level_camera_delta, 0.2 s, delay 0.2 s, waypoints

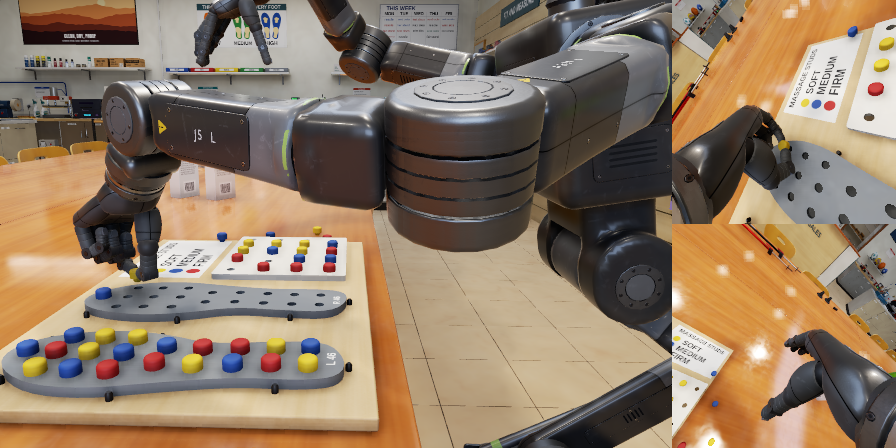R -180 -93 901, 0 100 0, -100 0 6, 96, tips 15 -12 123, 21 106 124, 4 106 125, -13 107 122, -28 104 102. L -242 200 559, 0 100 0, 73 0 -68, 4, tips 18 -33 106, 18 -60 108, 7 -44 63, -10 -42 56, -22 -41 51. Camera 230, 0 22 97, 100 -1 0

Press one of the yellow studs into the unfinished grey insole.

R500500500500500500500 L503506499500500500496t500493498i501508496m500500500r500501501l501501501
